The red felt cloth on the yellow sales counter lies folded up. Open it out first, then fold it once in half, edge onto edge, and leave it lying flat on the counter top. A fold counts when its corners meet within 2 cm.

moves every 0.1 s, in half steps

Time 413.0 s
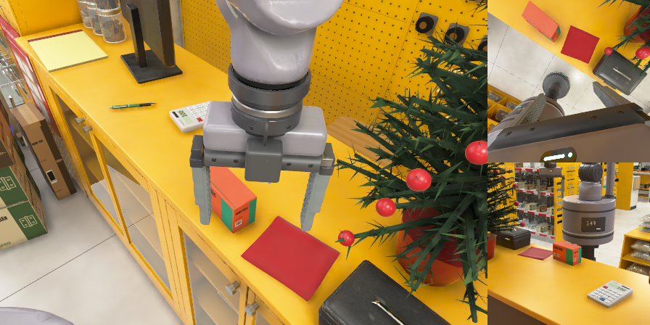C543 R506585313500600500600500494110e454473271

R500500500500500500475
R498506509500498500500
R495514520501492501500
R492528541504486501500
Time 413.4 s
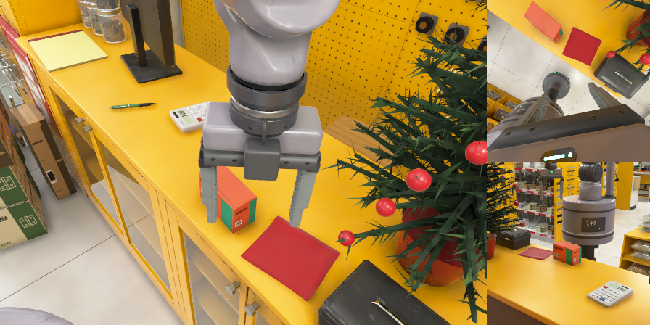C543 R505587317500600501600500499085e456474272

R488544567507478501500
R483556587510472504500
R481566599513468504500
R479570603513466504500
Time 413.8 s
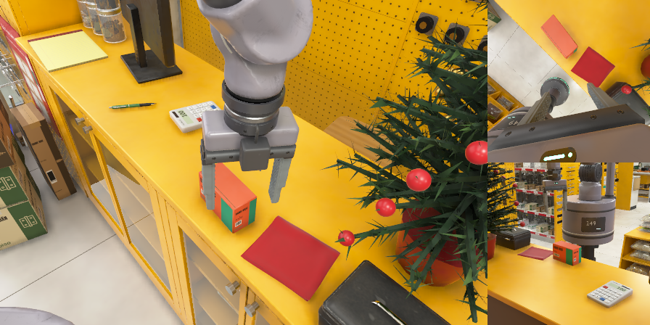C543 R502600336496600506598502521085e463479285

R477570603513464504500
R478568604514464502500
R478568604514466502500
R478566599513468504500
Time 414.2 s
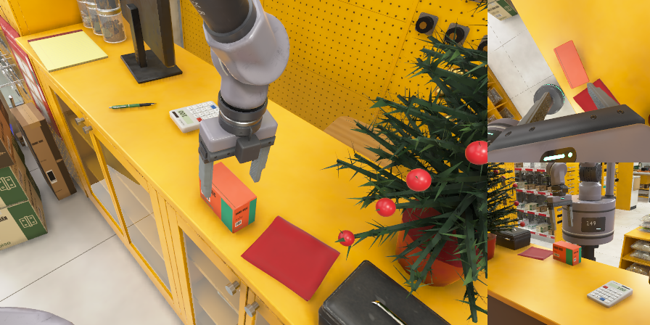C543 R497616359491599512589502546085e470490302

R480560590513470504500
R485546570511476502500
R491530546510486501500
R496514526507492501500
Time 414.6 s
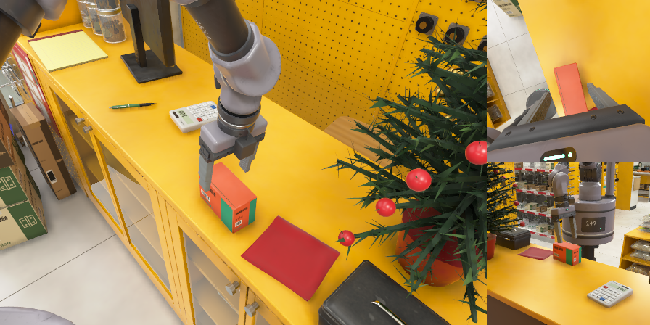C543 R495624371488598515581501559085e473501313

R498504511
hold
hold
R501502499
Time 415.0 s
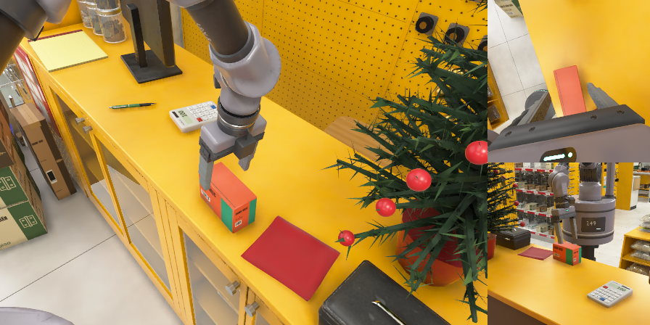C543 R494625373487598517580500560085e473502314

R503510500
R503522500500500500496
R503538500
R504554498
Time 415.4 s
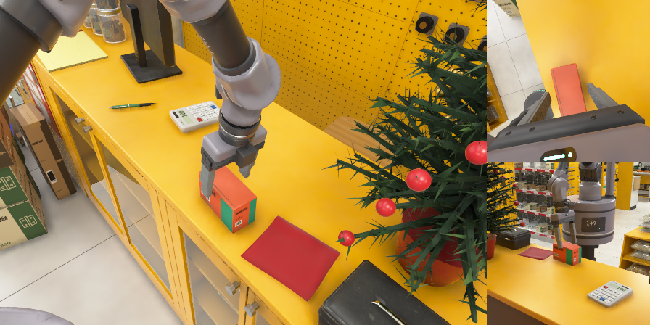C543 R495632373487598517580500560085e475505315

R503560500
R500556500
R500542500501500499497
R500528500
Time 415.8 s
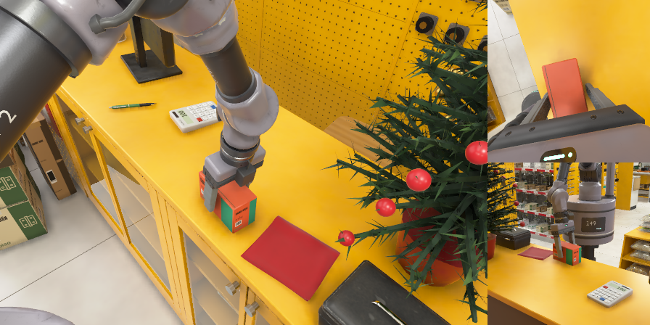C543 R495642373487598517580500560078e477513320

R500514500501502499496
hold
R500498500500500500496
hold
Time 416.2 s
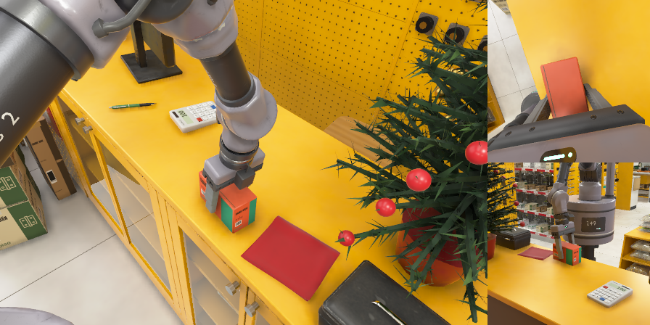C543 R495644373488598517580500559070e478514320

R500500500500500500496
hold
R500500500500500500496
hold
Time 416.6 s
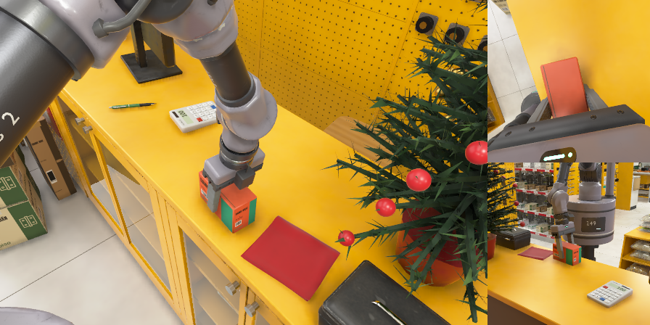C543 R495644373488598517580500559062e478514320

R500500500500500500496
hold
R500500500500500500496
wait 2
R500498500
R500484500
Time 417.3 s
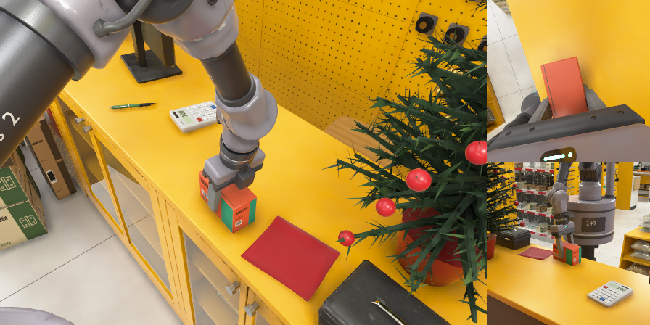C543 R495644373488598517580500559059e478514320

R500470500
R499464499
R500464500
R500478500
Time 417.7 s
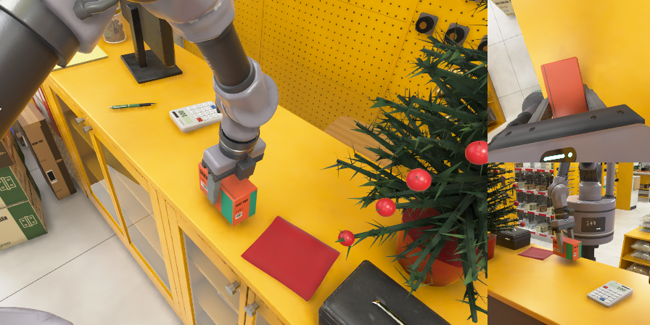C543 R495636373488598517580500559059e476509318

R500492500
hold
hold
R491498510
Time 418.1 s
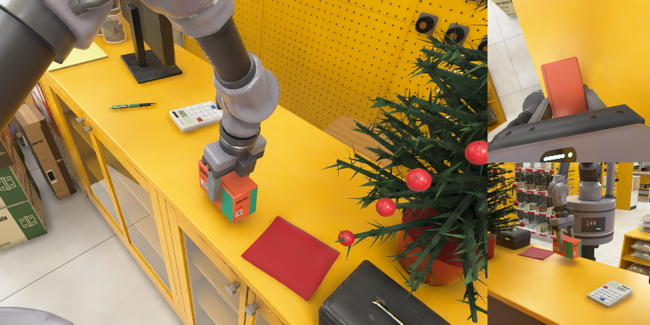C543 R495635373488598517580500559059e476508317

R476494524
R454492542
R435492560
R421496574500502500500
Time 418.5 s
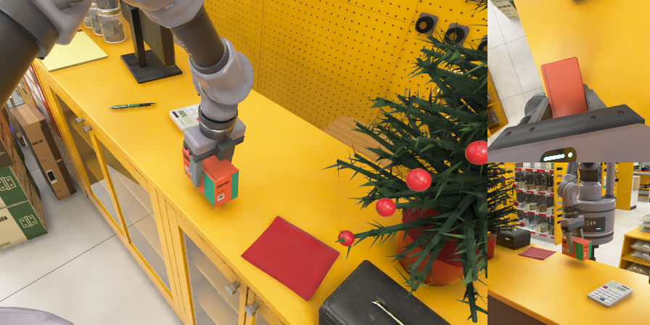C543 R484634384488598516581500559059e470509322

R413498583501504501500
R409498585501504501500
R409498585503504500500
R409498585503504500500
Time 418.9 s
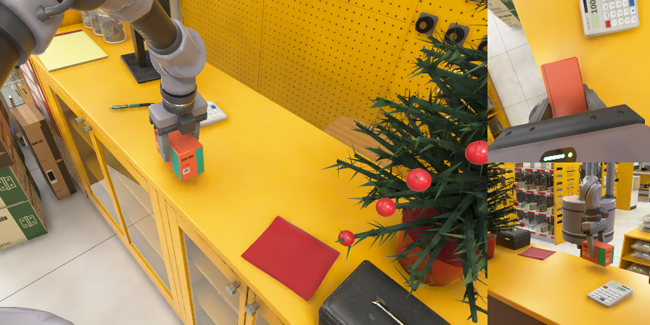C543 R464634403489598516583500556059e458516330

R409498585503504503500
R409500585503506503500
R412504585
R424522572503504500500
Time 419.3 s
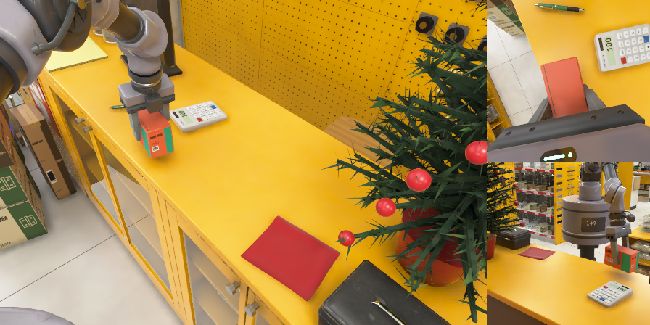C543 R445635421489598517584500554059e447530338

R443540554
R466542534
R485536516503500503526
R497520506501500501500
